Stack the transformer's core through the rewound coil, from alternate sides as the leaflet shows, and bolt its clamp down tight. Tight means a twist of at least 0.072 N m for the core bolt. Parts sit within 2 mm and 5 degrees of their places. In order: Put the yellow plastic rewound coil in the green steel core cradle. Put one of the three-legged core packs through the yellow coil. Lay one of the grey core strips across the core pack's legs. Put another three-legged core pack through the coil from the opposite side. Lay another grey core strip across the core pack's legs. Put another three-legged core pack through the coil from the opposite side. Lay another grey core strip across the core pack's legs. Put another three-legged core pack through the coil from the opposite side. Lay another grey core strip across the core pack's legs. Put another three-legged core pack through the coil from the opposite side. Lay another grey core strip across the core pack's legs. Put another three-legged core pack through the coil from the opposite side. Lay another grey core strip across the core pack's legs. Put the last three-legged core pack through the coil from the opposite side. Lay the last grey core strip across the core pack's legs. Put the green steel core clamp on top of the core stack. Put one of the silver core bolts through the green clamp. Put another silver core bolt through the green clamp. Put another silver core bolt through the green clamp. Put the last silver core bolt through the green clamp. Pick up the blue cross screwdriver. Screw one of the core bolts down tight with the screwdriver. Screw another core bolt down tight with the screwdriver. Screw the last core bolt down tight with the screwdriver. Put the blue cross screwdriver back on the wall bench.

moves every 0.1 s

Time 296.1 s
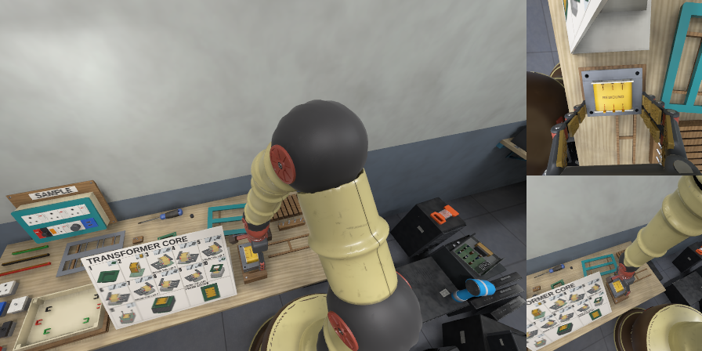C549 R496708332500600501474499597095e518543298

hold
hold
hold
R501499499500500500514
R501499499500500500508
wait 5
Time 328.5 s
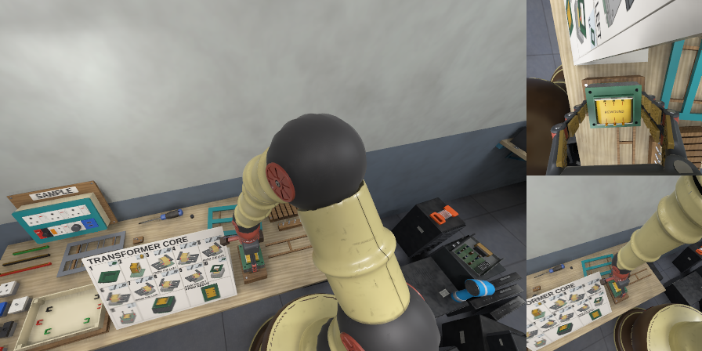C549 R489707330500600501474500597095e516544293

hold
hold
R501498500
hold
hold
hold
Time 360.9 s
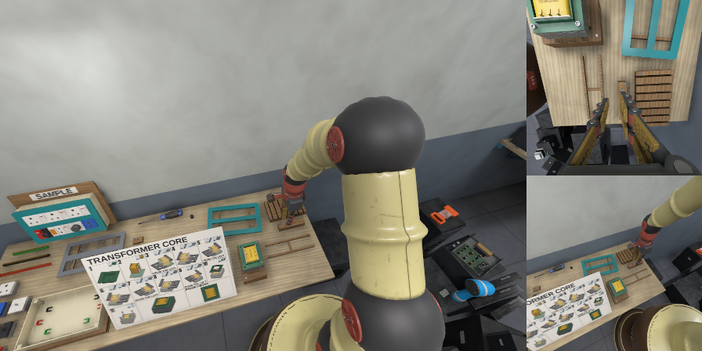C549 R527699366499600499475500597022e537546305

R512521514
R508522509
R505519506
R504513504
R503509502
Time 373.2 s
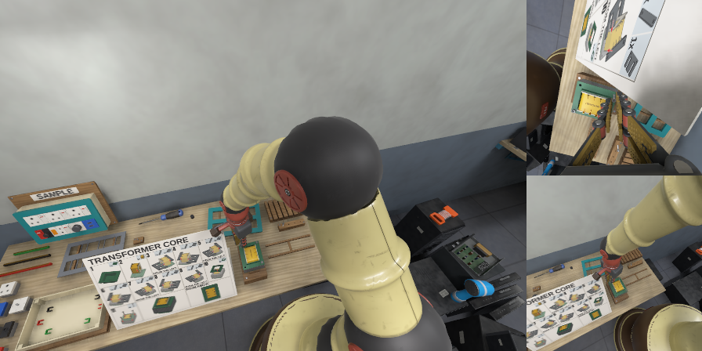C549 R480696339500600500442500582007e518542289

hold
hold
hold
R502499499500500500507
hold
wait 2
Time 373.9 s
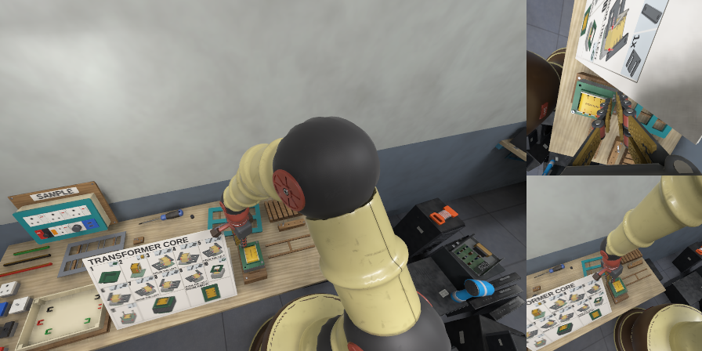C549 R481697339500600500442500582011e518543290

hold
hold
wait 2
R505489502500501500507
R511481505500502500500
R518482511500506501500
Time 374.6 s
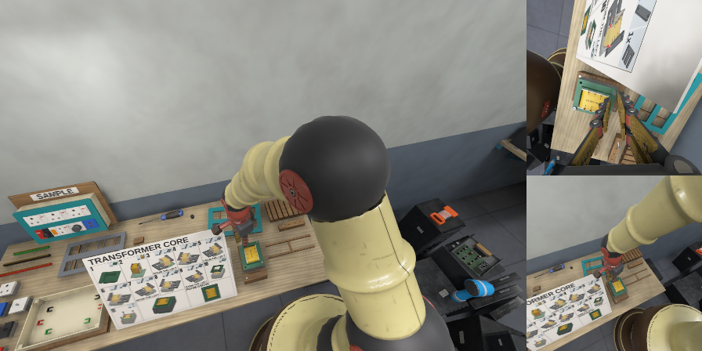C549 R483693340500600500443500582015e521541288

R523491515500509500500
R526497518500511500500
R527499519500511500500
R528500519500511500500
R528500518500511499500
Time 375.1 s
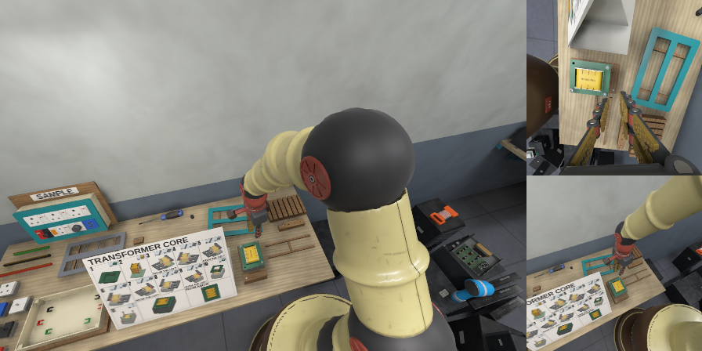C549 R495691349499600500459500591022e526541291

R527502518500509499500
R527505518501505499500
R527508519501503499500
R527509518501503499500
R528510517500503500500
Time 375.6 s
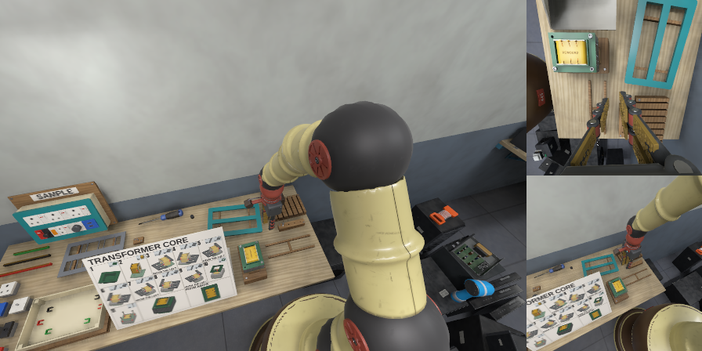C549 R508695359500600500469500595022e530543298

R528509517501503500500
R527510517501503499500
R525511516501503499500
R520517513
R515521511
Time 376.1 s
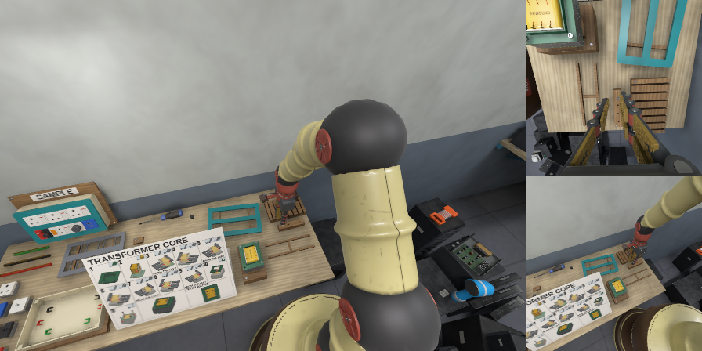C549 R521702368499600500474500597022e534548307

R510522507
R507518506
R504514502
R503509501
R502505500
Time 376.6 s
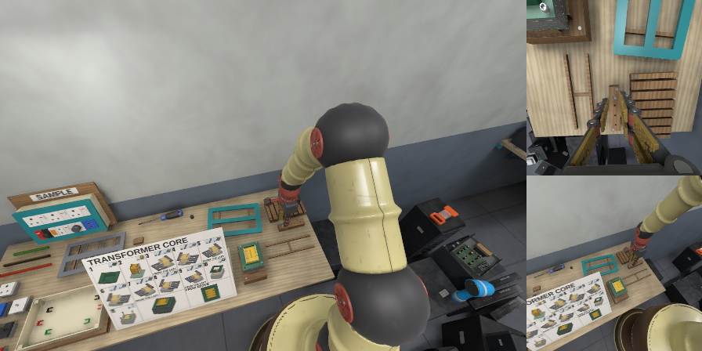C549 R524711370500600500474500597022e534554315

R502503501
R501501500
hold
hold
hold
R501501499500500500496
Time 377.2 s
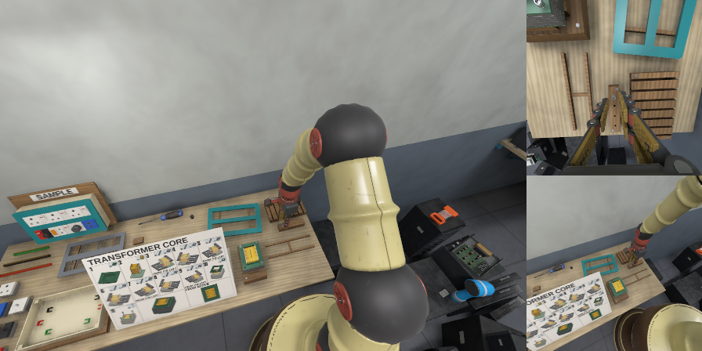C549 R524713371500600500474500597022e534554316

R501504499
R501506499
R501505498500500500506
R501503498
hold
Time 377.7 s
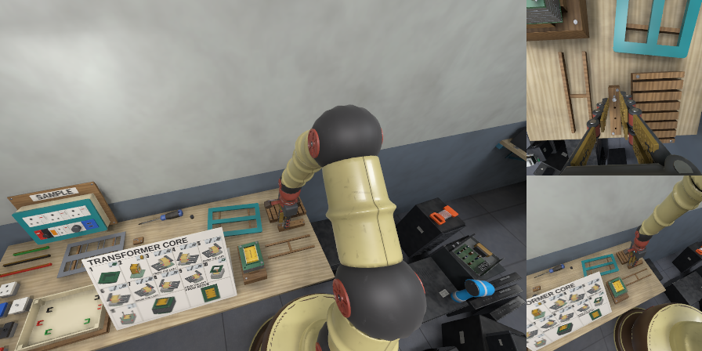C549 R524715370500600500474500597022e534556317

R501500499
hold
hold
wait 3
R501499499500500500494
R500499500
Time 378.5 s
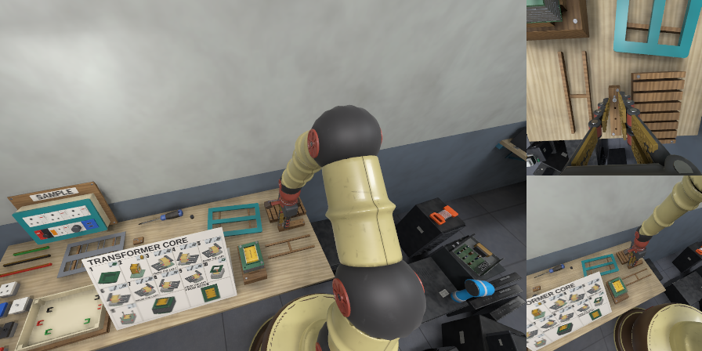C549 R525716370500600500474500597018e534556318

hold
R500499500500500500504
R501499499
hold
hold
hold
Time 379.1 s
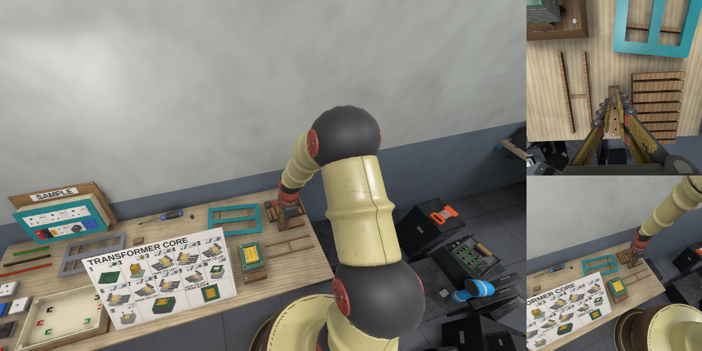C549 R524716371500600500474500597012e533557318

R501498499500500501495
hold
hold
hold
R501499500500500500497
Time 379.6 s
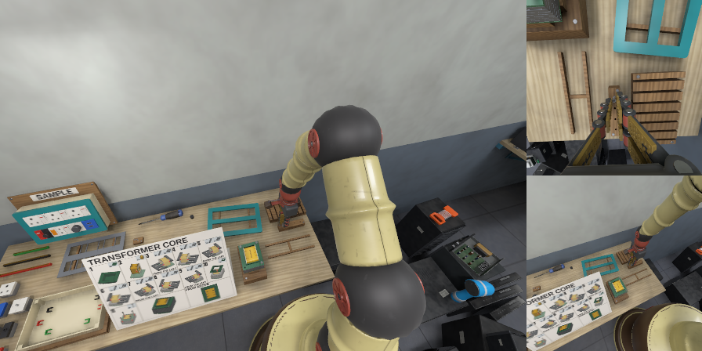C549 R524716370499600500474500597008e534556318

hold
hold
R500498499
hold
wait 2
R501493499
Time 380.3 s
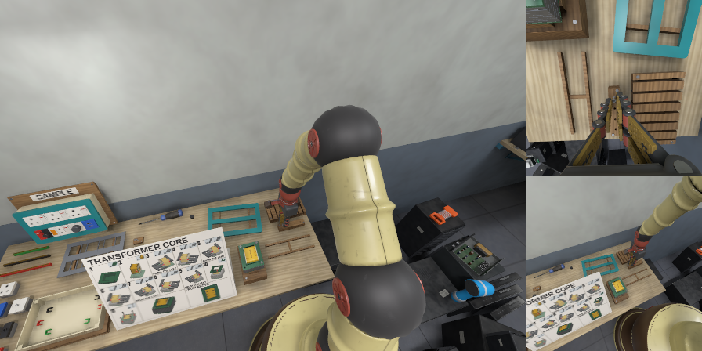C549 R524716371500600500474500597007e534556318

R501488500
R501485500
R501486499
R501487499
R501486499
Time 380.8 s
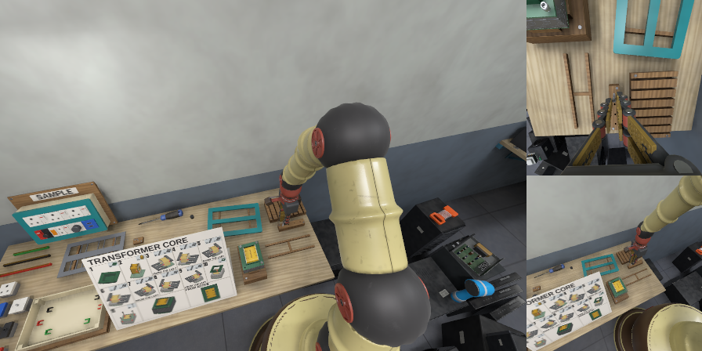C549 R524710371500600500474500597007e534553314

R499479498
R496472496
R494471490501500499500
R494476483
R494481478
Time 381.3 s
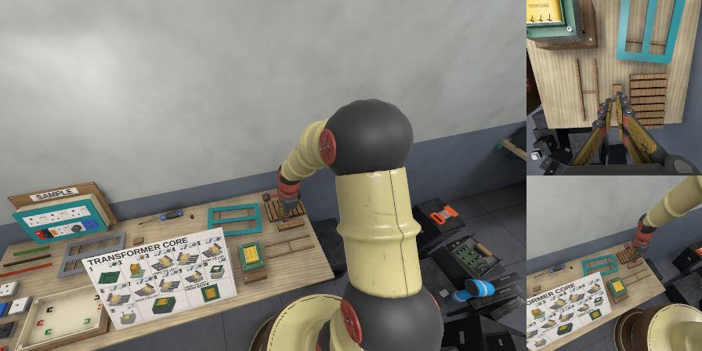C549 R522698367500600501474499597007e534546303

R494485474
R494488472
R494488471
R494487471
R495486471
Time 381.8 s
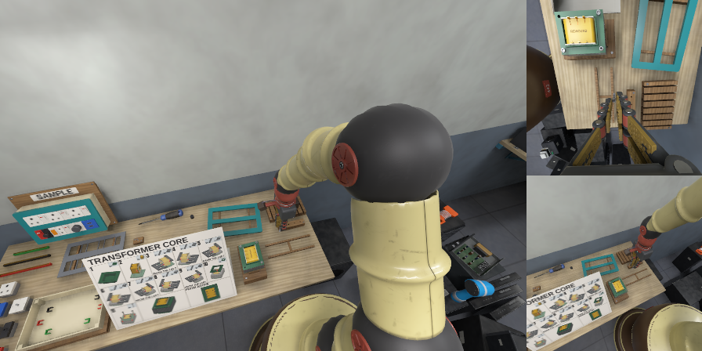C549 R519692353501600502474499597007e535540290

R494487471
R494488471
R494487470
R493487471
R488490474
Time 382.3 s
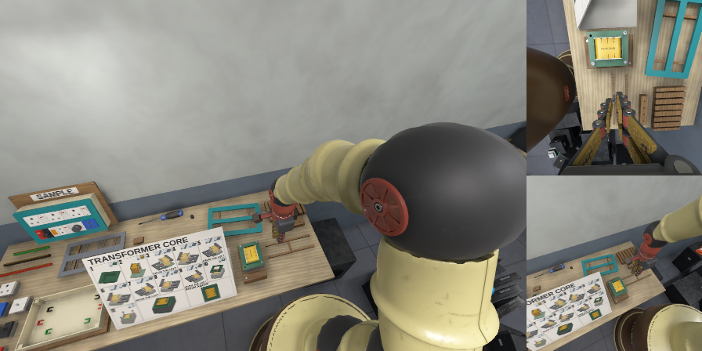C549 R515686338501600502474499597007e537535275

R483494477
R478497480
R474497482
R472497483
R471497483
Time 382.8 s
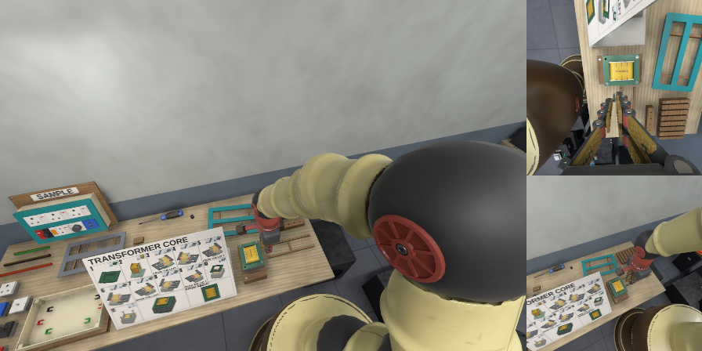C549 R503684328501600501474499597007e536534270

R472498483
R472499484
R472501485
R474505488
R482510492
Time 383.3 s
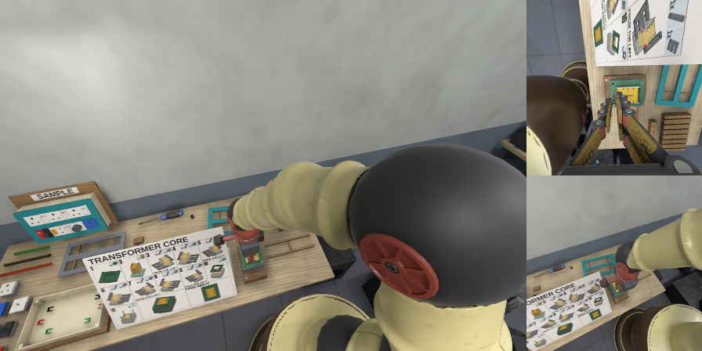C549 R488685321501600501474499597007e531535270

R491513497
R498512498
R500508499
R500504499
R500502499
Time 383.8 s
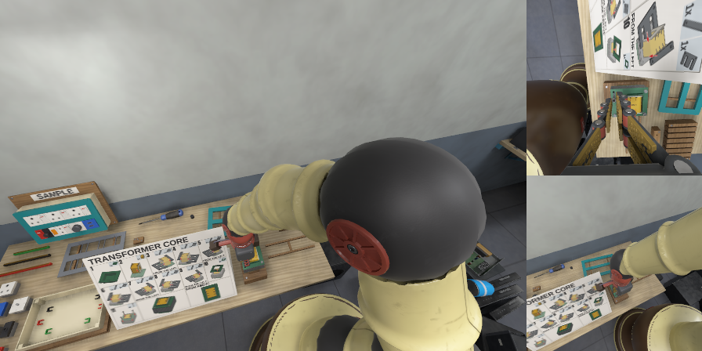C549 R486690320501600501474499597007e527537274

hold
hold
hold
R501500499
R501501499
R501502499
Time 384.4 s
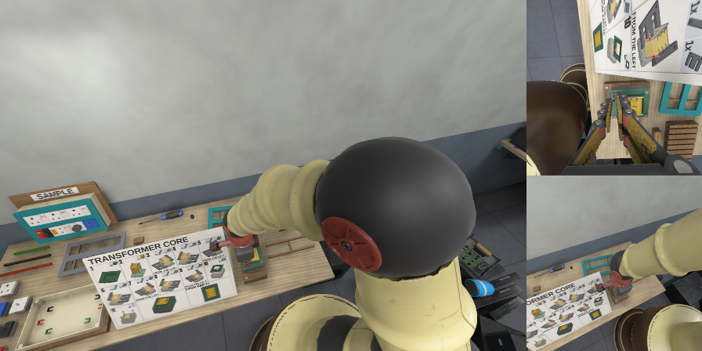C549 R486692320500600501474499597007e526537275

R501501499
R501502499
R501502500
R501502500
R501502499
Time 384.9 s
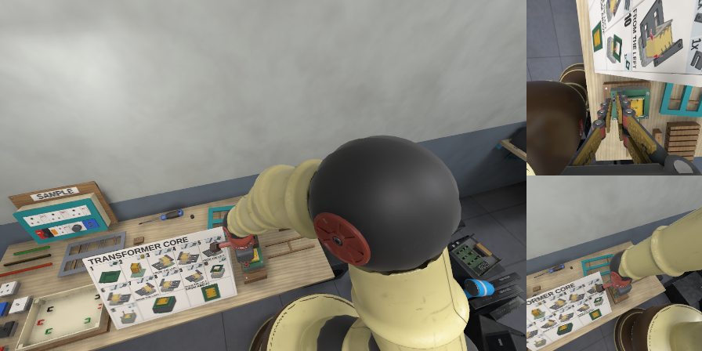C549 R486693320501600501474499597007e525538276

hold
hold
hold
R501500500
R501502500
R502503500
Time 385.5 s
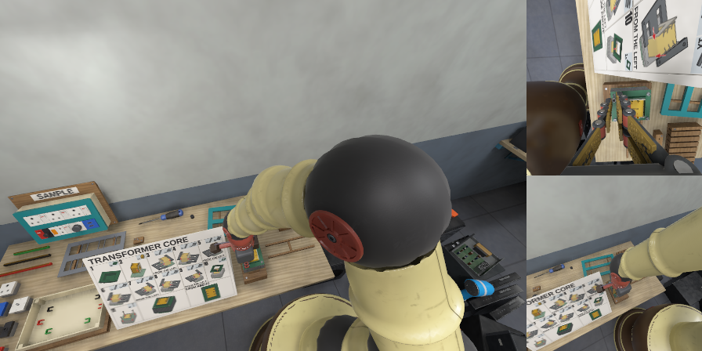C549 R485695320501600501474499597007e524538277

R502503499
R502503499
R501503499
hold
hold
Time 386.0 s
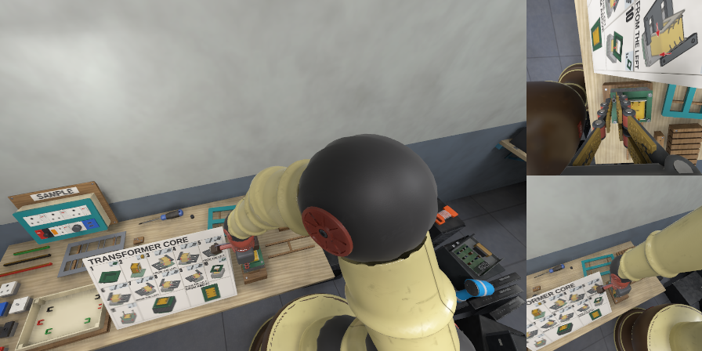C549 R486697320501600501474499597007e523539278

hold
R501499499500500500507
hold
hold
hold
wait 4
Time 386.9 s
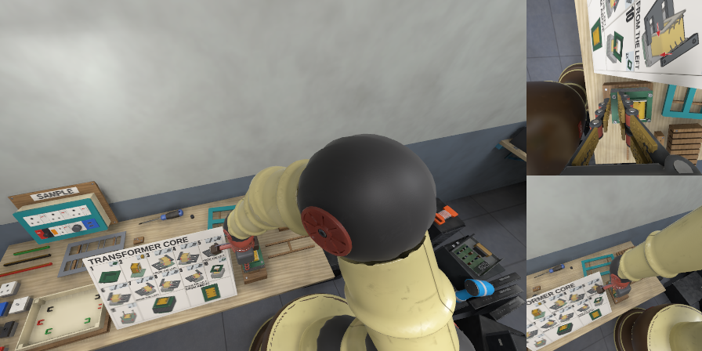C549 R486697320501600501474500597015e523539278

R503484503500500501525
R505471509
R506469520500500502500
R506477528499500503500
R503484536498500504500
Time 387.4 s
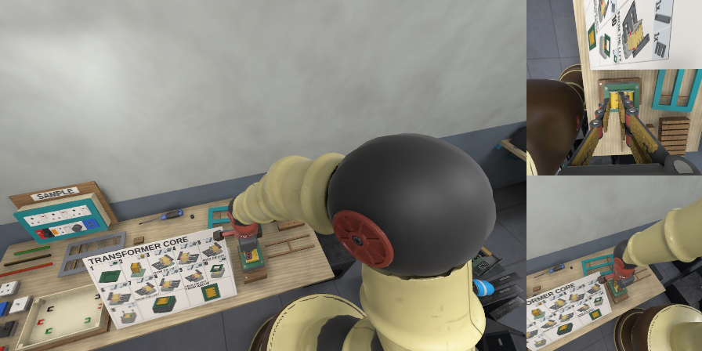C549 R487686327497600500474499597016e529536275

R500488539498500504500
R495491539499500504500
R490493538501500505500
R483495536501500505500
R478497535501500505500
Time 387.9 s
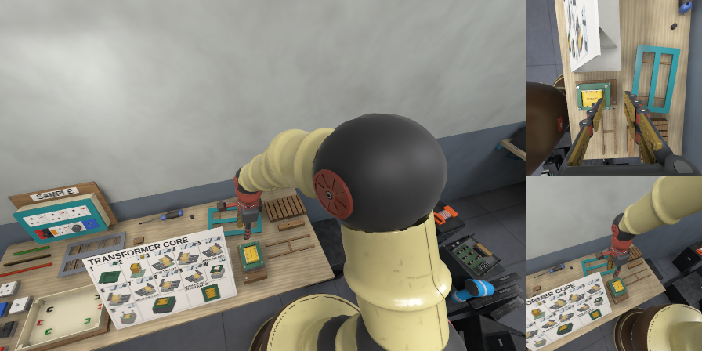C549 R483683347489599498474499597040e527538285

R476498535501500506500
R475498535502500506500
R475498534502500506500
R474499531501500506500
R471502525501500506500
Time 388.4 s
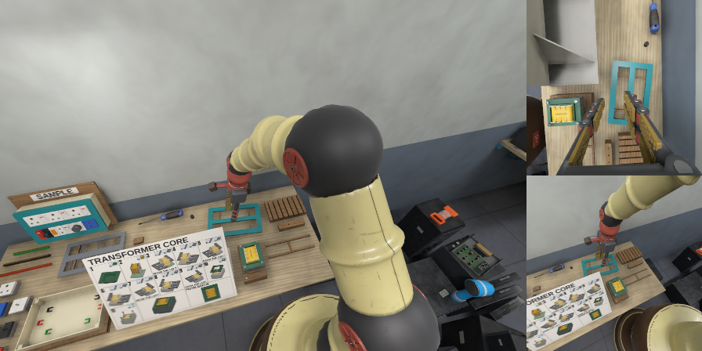C549 R471682363481598499474496596040e521544298

R467505519502500505500
R463508513503500505500
R461509510503499506500
R462510509503499506500
R462510509502499506500
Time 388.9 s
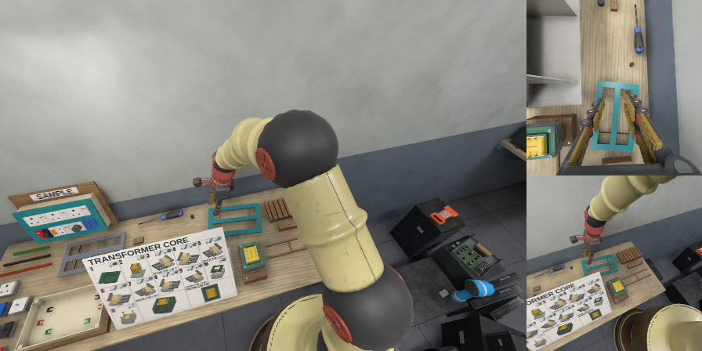C549 R451687373472596501473491596040e512551305

R461510510502500505500
R460509510502500505500
R461509508502499506500
R461510507502499506500
R462510508502500506500
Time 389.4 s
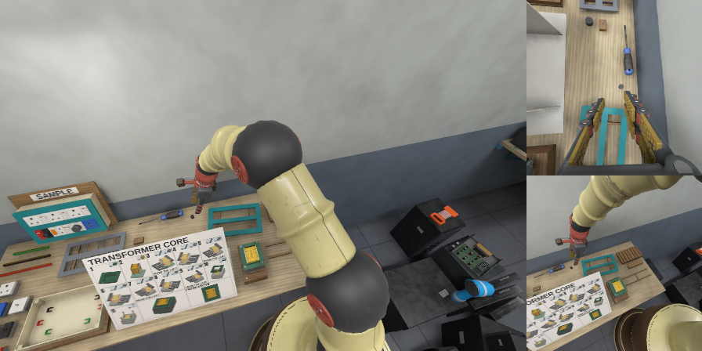C549 R430694378464593503473486595040e502560312

R461511508502500506500
R464514508502499505500
R468518508502499504500
R473524507
R478529506
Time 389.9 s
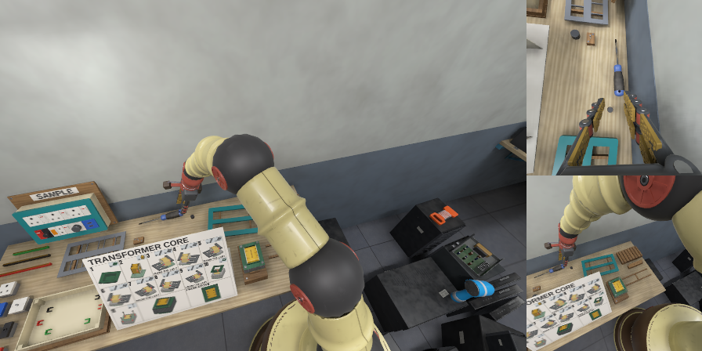C549 R412703383458591505473483595040e492571318

R483528505
R487523505
R492516504
R496511502
R498505501
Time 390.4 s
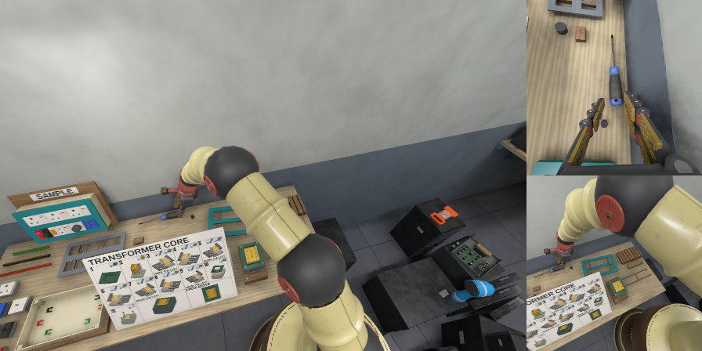C549 R406715385458591505473482595040e487582322

R499503500
R499500500
hold
hold
hold
R499500500
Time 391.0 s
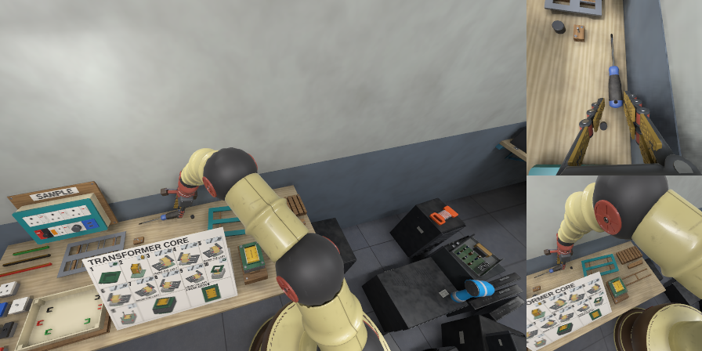C549 R405716386458590505473482595040e486583323

R497501500
R495503500
R495503500
R495506499
R495507500
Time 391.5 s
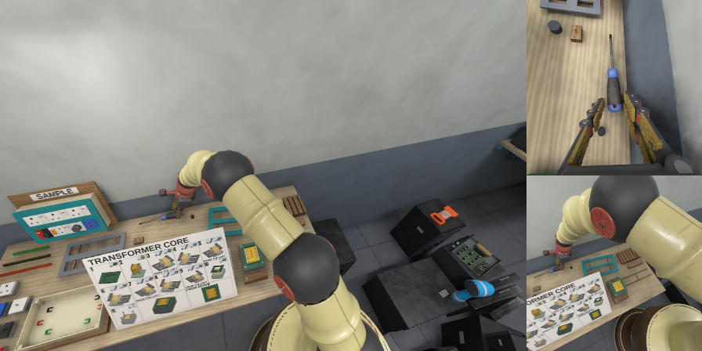C549 R402719386458591505473482595040e484586323

R495508499
R496506499
R498503499
R500501500
R501500500
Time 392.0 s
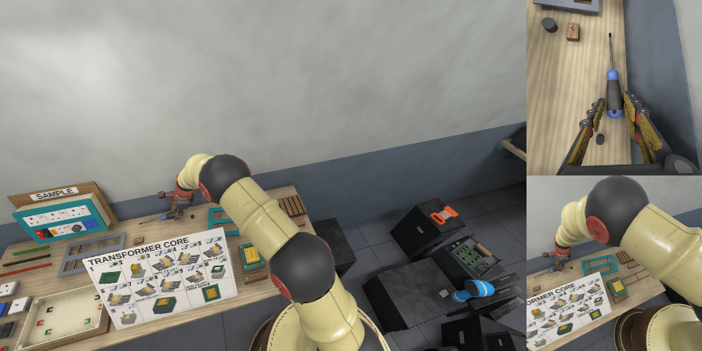C549 R400722386458590505473482595040e482589324

hold
hold
hold
R501499499500500501495
R501500499
hold
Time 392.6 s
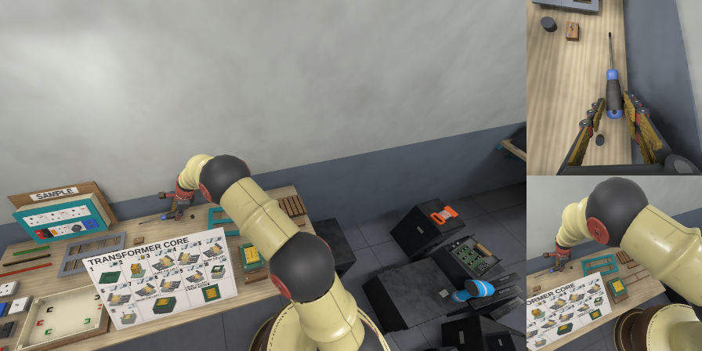C549 R400723386457590505473482595040e482590324

R501498499501500500505
R501498499
hold
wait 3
R501498499500500500492
hold
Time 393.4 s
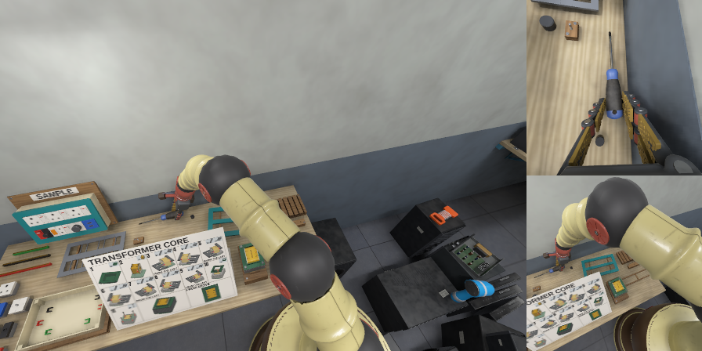C549 R400723386457590506473481595034e482589324

hold
hold
hold
hold
R501498500500500500493
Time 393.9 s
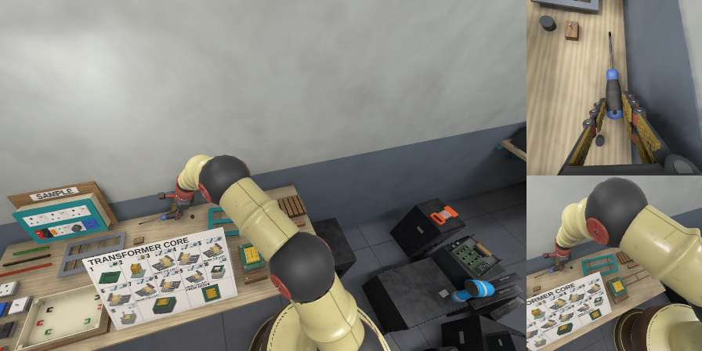C549 R400723386457590506473481595031e482589324

R501498500500500500504
hold
hold
hold
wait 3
R502494498
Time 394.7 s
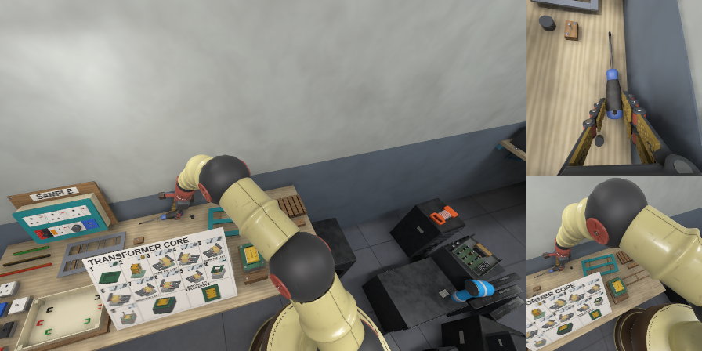C549 R400723386457590506473481595031e482590324

R503490497
R503487497
R505485496
R508475492
R514464487
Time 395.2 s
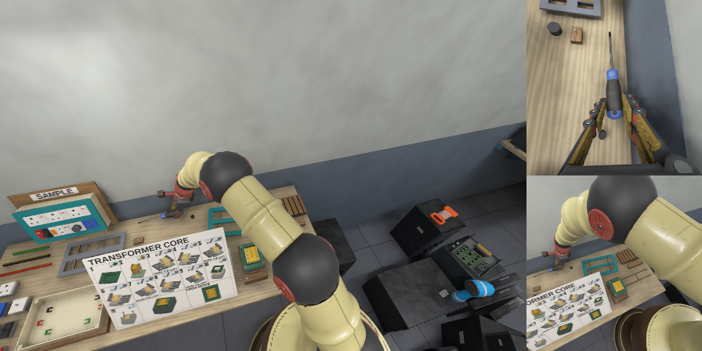C549 R402717384458590506473481595031e484584322

R521461486499500500500
R529467488499500499500
R537479495498500497500
R543487501498500496500
R547492503497500496500
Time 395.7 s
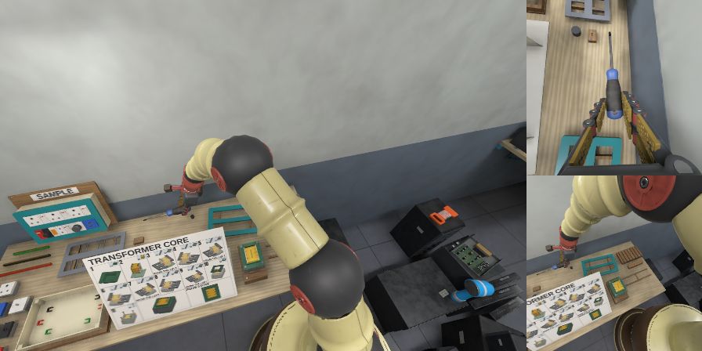C549 R417703381460591505473483595031e494569317

R548492503498501496500
R548491502498501496500
R548491502498501496500
R548491503498500496500
R549492504498500496500
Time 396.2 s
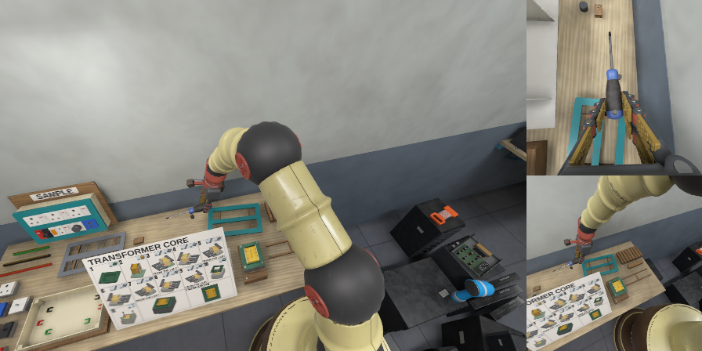C549 R440700382466594502474488596031e505562316

R549491504498500495500
R549491503498501495500
R548490504498501496500
R549490505498501496500
R549489505499500495500
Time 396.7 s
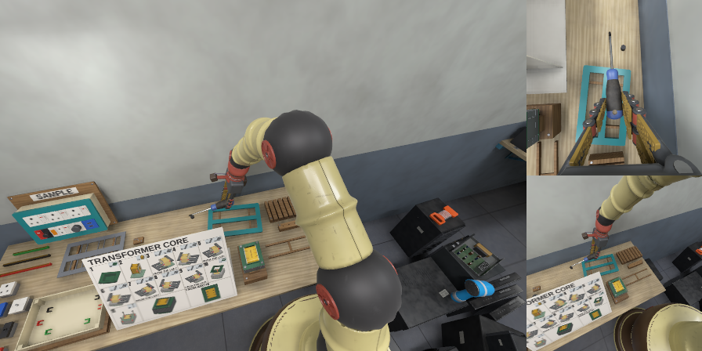C549 R464696385472596499474493596031e516557316

R549489505499500495500
R549490506500500494500
R549492507500500493500
R548492508501500492500
R548491509501500492500
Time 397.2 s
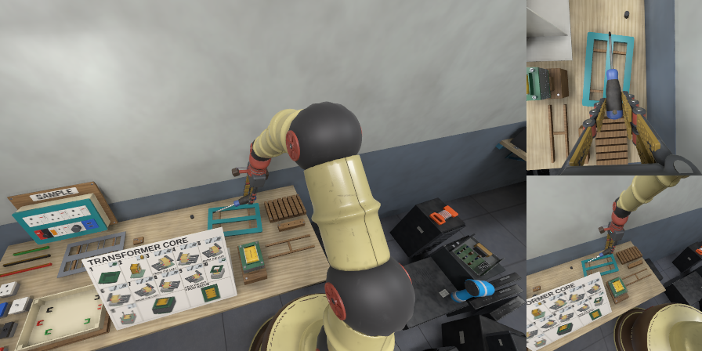C549 R489692388482598500474496596031e525553314

R548491509501501492500
R548491508501501492500
R548492508502500492500
R548492509502500492500
R549492509501500492500
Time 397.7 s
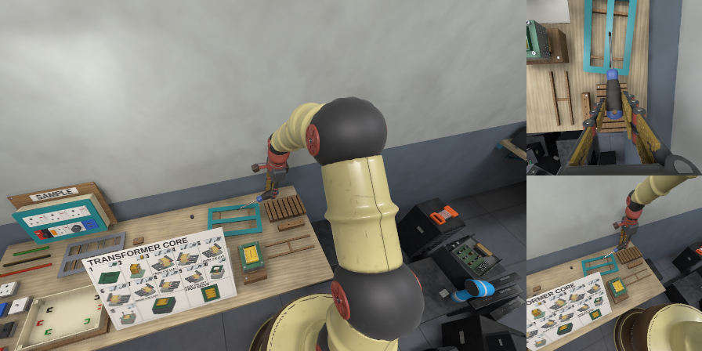C549 R512688393495600502474496596031e532550313

R550491509501500492500
R550492508501500492500
R550492508501500492500
R549491509501500492500
R548491510502500492500
